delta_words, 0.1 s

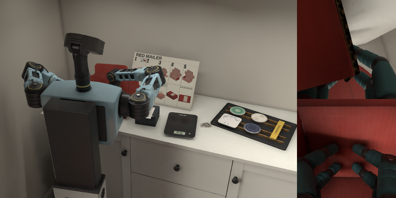R -180 1040 1630, 1 100 0, -99 1 13, 22, tips 19 -21 130, 19 17 129, -19 17 129, -19 -18 130. L -330 986 1658, -2 51 86, -96 -26 13, 6, tips 19 7 130, 19 -15 129, -19 -3 131, -19 5 131. Base. Camera 1056, 1 51 86, 100 -1 0

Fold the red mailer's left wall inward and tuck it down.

R down 15 tipleft 1 open 6t500499501i500504502m500504502r500497501 L right 1 down 3 away 2 tipleft 1 close 6t500495498i502503499m500511494r500489495
